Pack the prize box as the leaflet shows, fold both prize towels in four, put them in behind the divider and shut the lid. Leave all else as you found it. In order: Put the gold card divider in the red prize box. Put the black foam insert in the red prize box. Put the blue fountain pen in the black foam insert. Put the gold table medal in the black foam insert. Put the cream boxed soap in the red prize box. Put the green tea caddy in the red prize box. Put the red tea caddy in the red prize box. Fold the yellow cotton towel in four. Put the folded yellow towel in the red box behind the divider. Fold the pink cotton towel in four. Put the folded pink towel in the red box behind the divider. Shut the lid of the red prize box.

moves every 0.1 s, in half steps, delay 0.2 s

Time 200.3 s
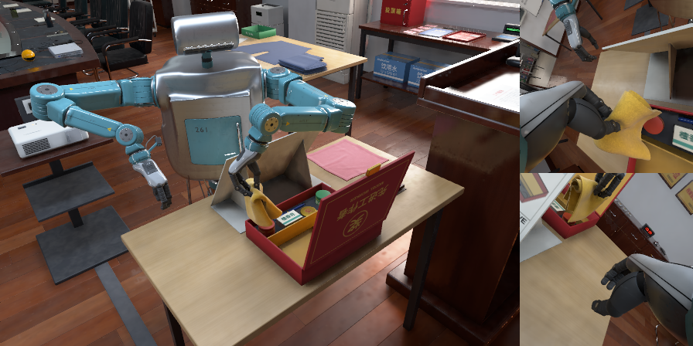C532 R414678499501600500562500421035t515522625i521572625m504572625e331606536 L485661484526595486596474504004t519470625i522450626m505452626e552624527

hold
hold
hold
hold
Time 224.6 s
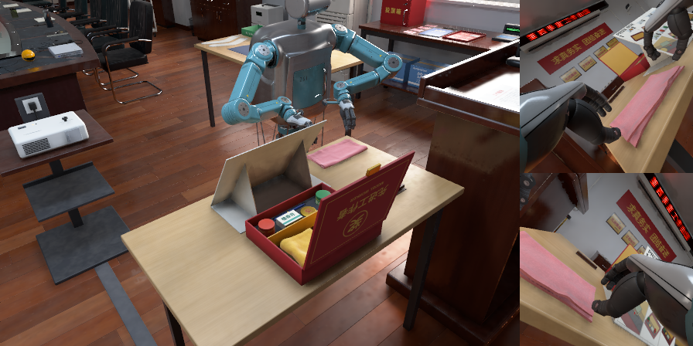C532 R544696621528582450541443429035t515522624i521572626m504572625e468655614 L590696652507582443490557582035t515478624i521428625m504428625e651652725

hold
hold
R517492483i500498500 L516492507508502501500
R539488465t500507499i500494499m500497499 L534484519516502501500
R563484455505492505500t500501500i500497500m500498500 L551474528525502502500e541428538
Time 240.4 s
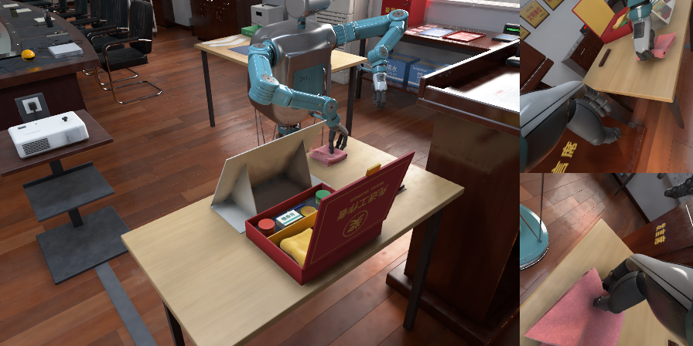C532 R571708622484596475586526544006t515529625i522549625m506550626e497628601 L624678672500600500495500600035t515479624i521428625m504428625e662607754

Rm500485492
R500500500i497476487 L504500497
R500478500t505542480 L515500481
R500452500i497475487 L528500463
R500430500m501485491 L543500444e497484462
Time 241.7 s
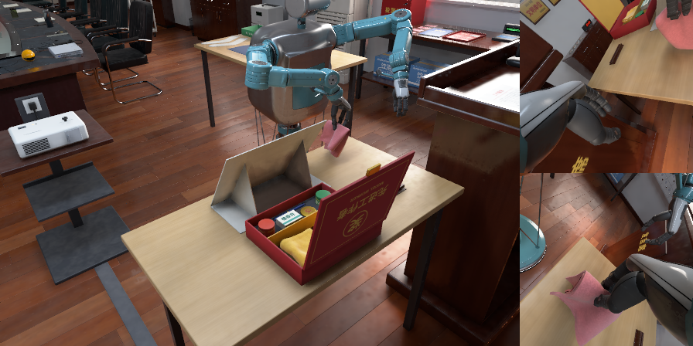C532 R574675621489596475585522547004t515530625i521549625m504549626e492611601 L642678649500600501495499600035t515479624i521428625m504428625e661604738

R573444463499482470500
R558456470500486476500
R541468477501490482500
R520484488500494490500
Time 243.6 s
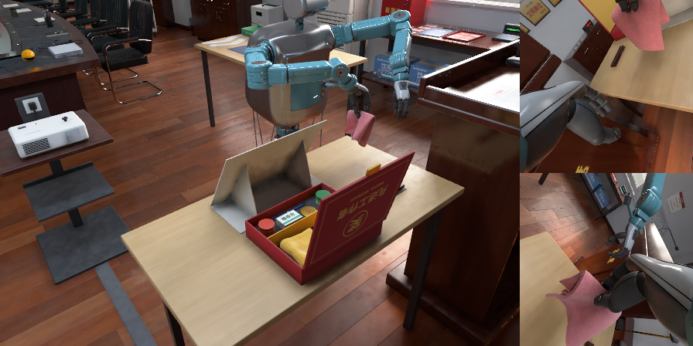C532 R589659603518595475580500560004t515531625i521550626m504549627e492613593 L638678641500600500495500600035t515479624i521428625m504428625e656604730

B519454500
B521449500
B523445500
B524441500
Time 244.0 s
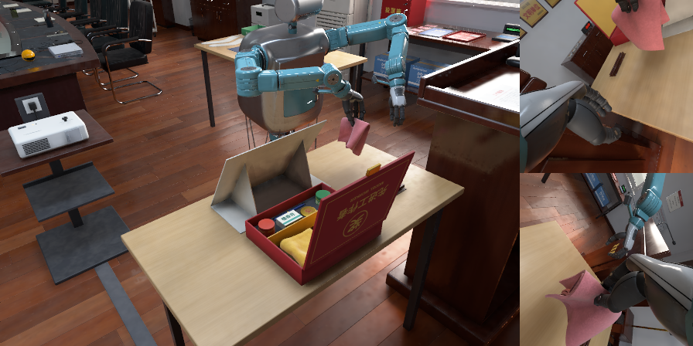C532 R579659585518595475580500560004t515531625i521550626m504549627e482613574 L628678622500600500495500600035t515479624i521428625m504428625e646604711

B525439500
B526437500
B527435500
B527435500
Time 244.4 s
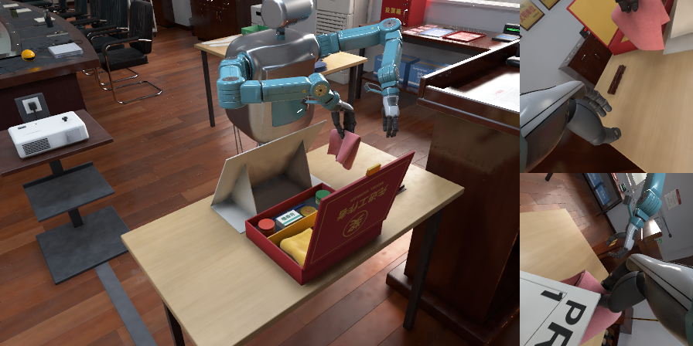C532 R565659559518595476580500560004t515531625i521550626m504549627e467613549 L614678597500600500495500600035t515479624i521428625m504428625e632604686

B527436500
B527437500
B526439500
B524442500
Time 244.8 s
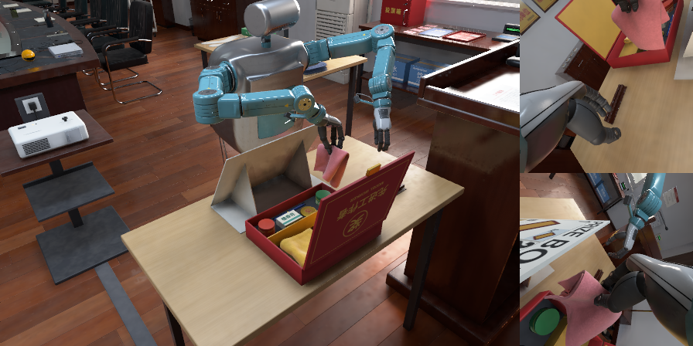C532 R550659532518595476580500560004t515531625i521550626m504549627e452613522 L599678570500600500495500600035t515479624i521428625m504428625e616604659

B522446500
B520451500
B518456500
B516462500
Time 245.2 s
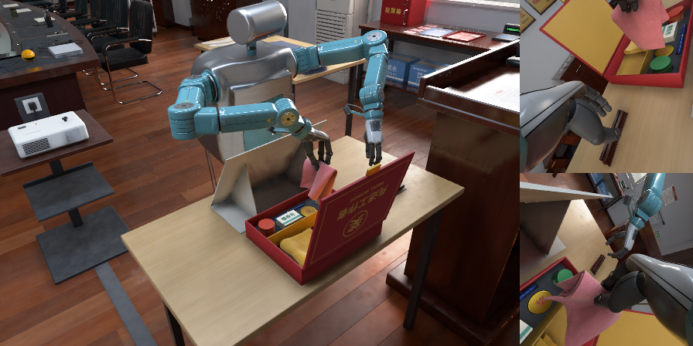C532 R537660509518595476580500560004t515531625i521550626m504549627e439613499 L586678547500600500495500600035t515479624i521428625m504428625e604604636

B514468500
B511475500
B508482500
B504489500
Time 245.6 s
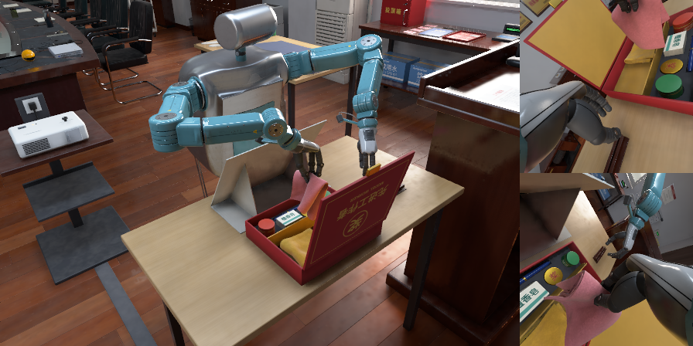C532 R529660495518595476580500560004t515531625i521550626m504549627e432613485 L578678533500600501495499600035t515479624i521428625m504428625e596604622

hold
hold
hold
hold
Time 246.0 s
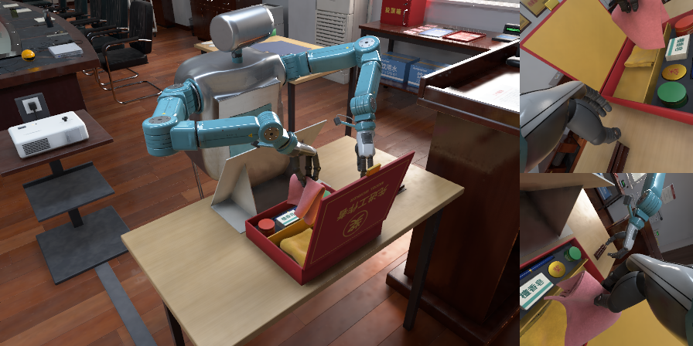C532 R527659493518595476580500560004t515531625i521550626m504549627e430613483 L576678531500600500495500600035t515479624i521428625m504428625e594604620

hold
hold
hold
hold
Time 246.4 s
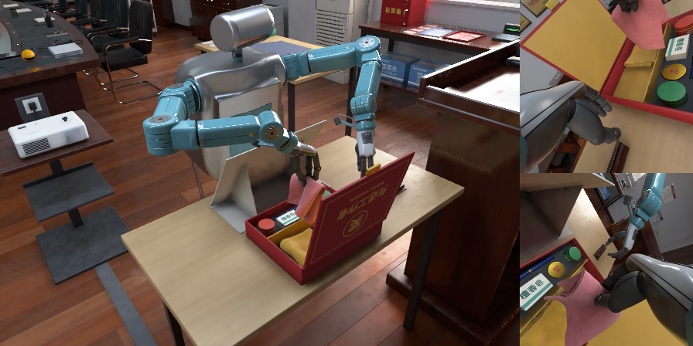C532 R528660493518595476580500560004t515531625i521550626m504549627e430613483 L577678531500600500495500600035t515479624i521428625m504428625e594604620

hold
hold
hold
hold
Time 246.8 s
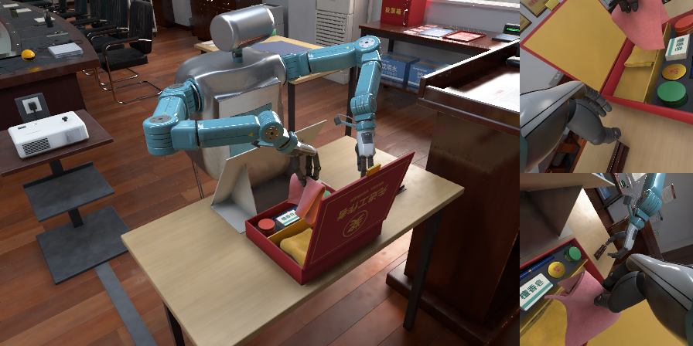C532 R528660493518595476580500560004t515531625i521550626m504549627e430613483 L577678531500600500495500600035t515479624i521428625m504428625e594604620

hold
hold
hold
hold
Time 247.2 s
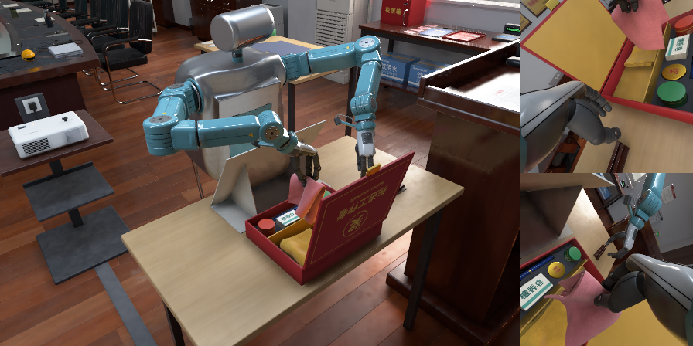C532 R528660493518595476580500560004t515531625i521550626m504549627e430613483 L577678531500600500495500600035t515479624i521428625m504428625e594604620

hold
hold
hold
hold
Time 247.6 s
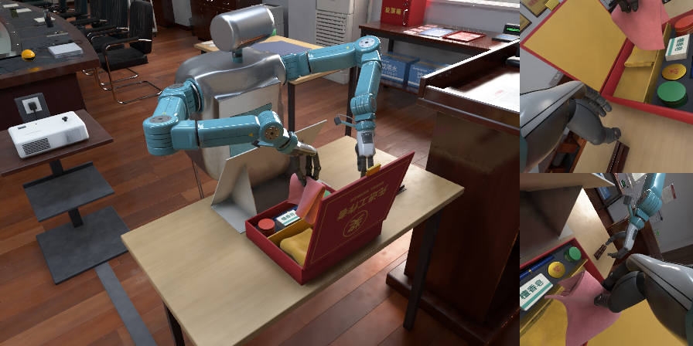C532 R528660493518595476580500560004t515531625i521550626m504549627e430613483 L577678531500600500495500600035t515479624i521428625m504428625e594604620

hold
hold
hold
Re502486502
Re499462504
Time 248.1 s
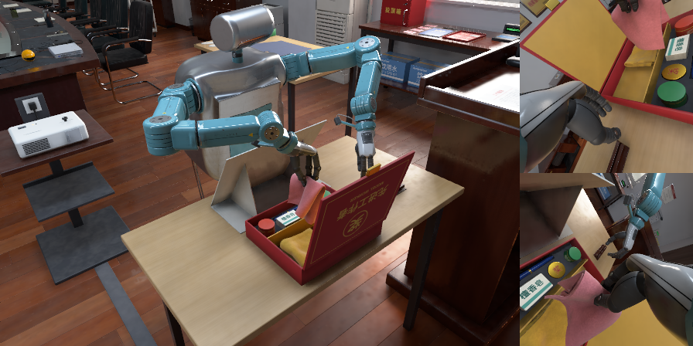C532 R528660493518595476580500560004t515531625i521550626m504549627e430613483 L577678531500600500495500600035t515479624i521428625m504428625e594604620

Re501444508
Re506438511
Re509438515 Le500500500
Re511438518
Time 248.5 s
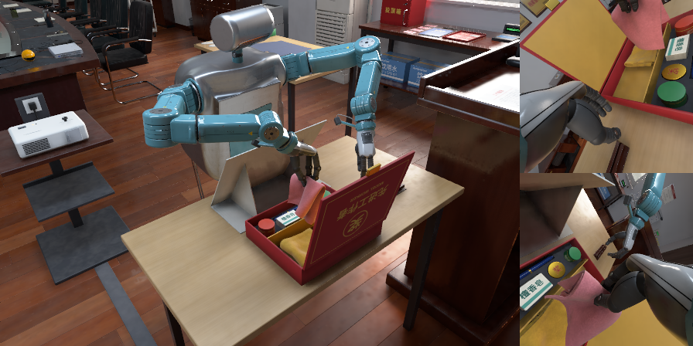C532 R528660493518595476580500560004t515531625i521550626m504549627e431603484 L577678531500600500495500600035t515479624i521428625m504428625e594604620

Re512440520
Re516446522
Re516452522
Re518458521
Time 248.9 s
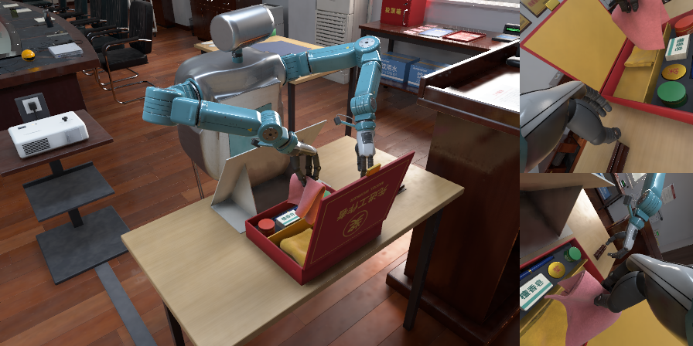C532 R528660493518595476580500560004t515531625i521550626m504549627e434590488 L577678531500600500495500600035t515479624i521428625m504428625e594604620

Re518462521
Re515470518
hold
hold
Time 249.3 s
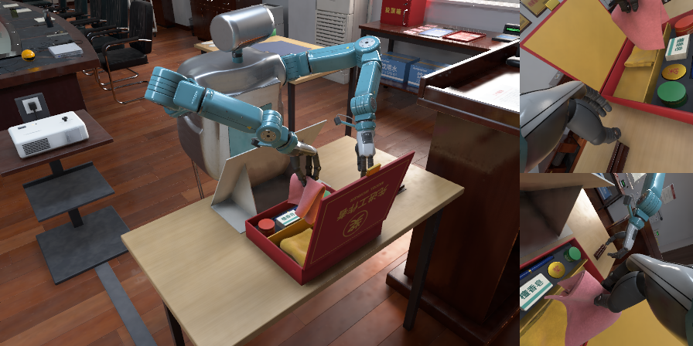C532 R528659493518595476580500560004t515531625i521550626m504549627e437582493 L577678531500600500495500600035t515479624i521428625m504428625e594604620

hold
hold
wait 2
R512506488
R524510474e513536483
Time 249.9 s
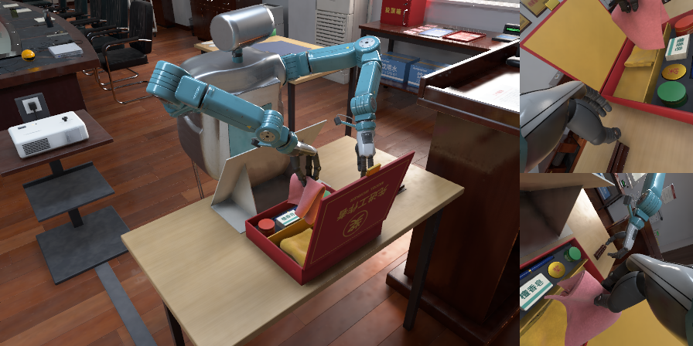C532 R528660493518595476580500560004t515531625i521550626m504549627e437582493 L577678531500600500495500600035t515479624i521428625m504428625e594604620

R536516461e518556477
R541518454e526564477
R536516461e522554484
R525510471e514542487
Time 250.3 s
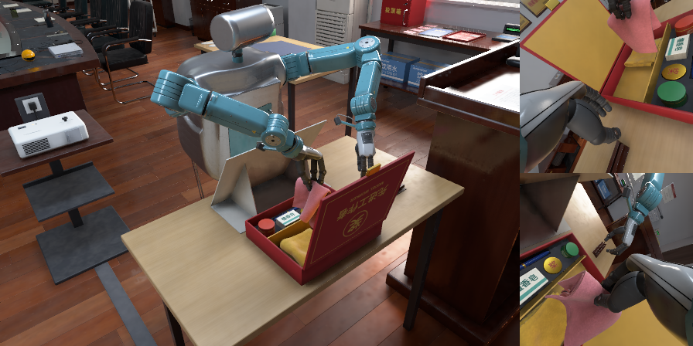C532 R533662487518595476580500560004t515531625i521550626m504549627e442592489 L577678530500600500495500600035t515479624i521428625m504428625e594604620

R511506484
hold
R500500500498500498500
hold
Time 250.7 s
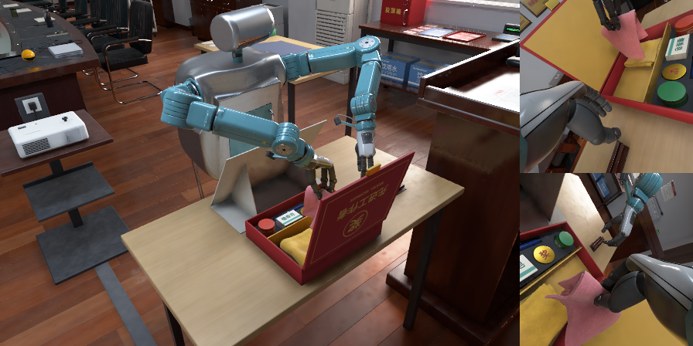C532 R538664482518595476580500560004t515531625i521550626m504549627e444598488 L577678530500600500495500600035t515479624i521428625m504428625e594604620

hold
hold
hold
hold
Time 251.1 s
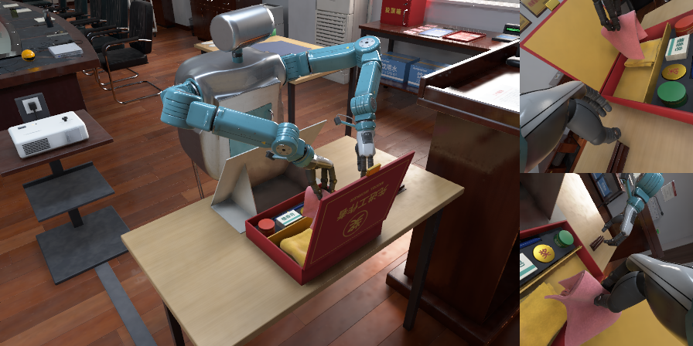C532 R538664482518595475580500560004t515531625i521550626m504549627e444597488 L577678530500600500495500600035t515479624i521428625m504428625e594604620

hold
hold
hold
hold
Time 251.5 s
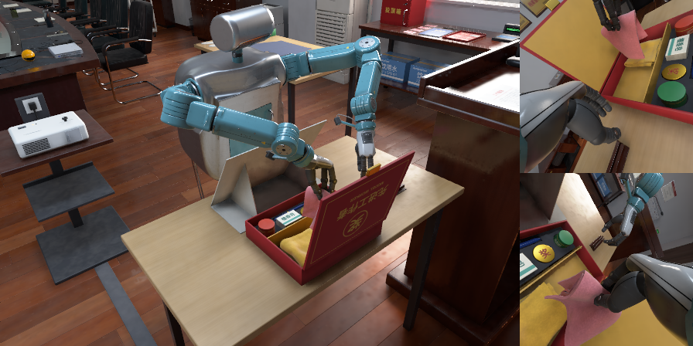C532 R538664482518595475580500560004t515531625i521550626m504549627e444597488 L577678531500600500495500600035t515479624i521428625m504428625e594604620

hold
hold
hold
hold
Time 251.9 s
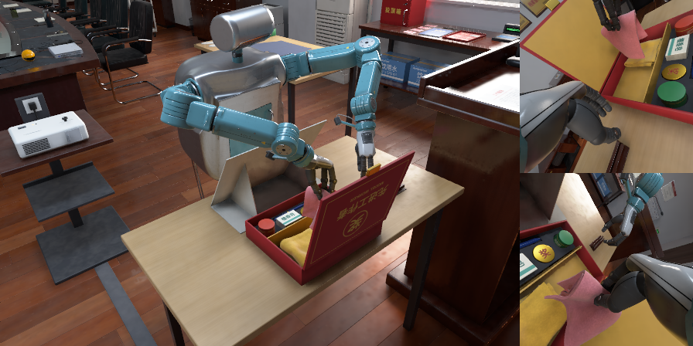C532 R538664482518595475580500560004t515531625i521550626m504549627e444597488 L577678531500600500495500600035t515479624i521428625m504428625e594604620

hold
hold
R502522502504498497500
R503544504505496495500
R504558501505498493500
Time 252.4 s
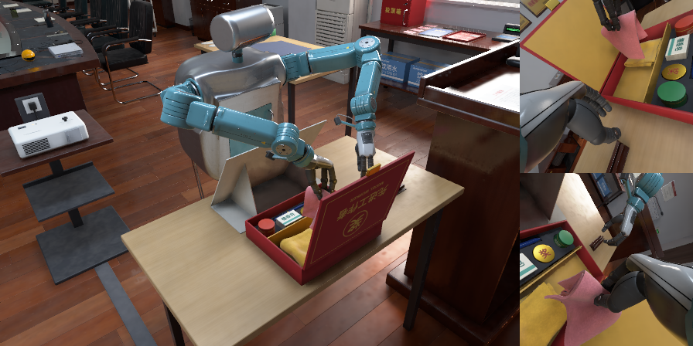C532 R538665482519595476580499560004t515531625i521550626m504549627e444599487 L577678531500600500495500600035t515479624i521428625m504428625e594604620

R507560503505498491500
R512558508505496493500e509546494
R518556511503498495500
R525548518
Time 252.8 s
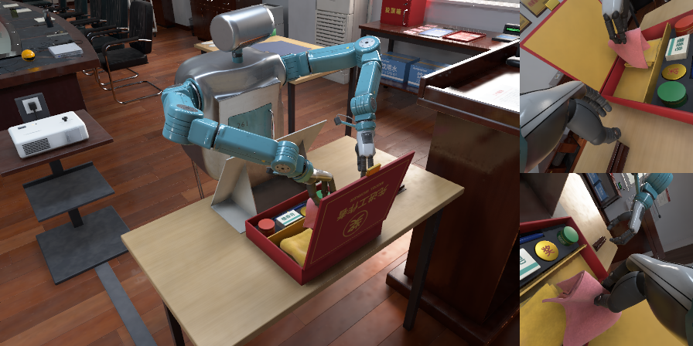C532 R539678483524595480578493562004t515531625i521551626m504549627e445609485 L577678531500600500495500600035t515479624i521428625m504428625e594604620

R528544523500498498500
R531540525
R533540525
R533538525502500498500
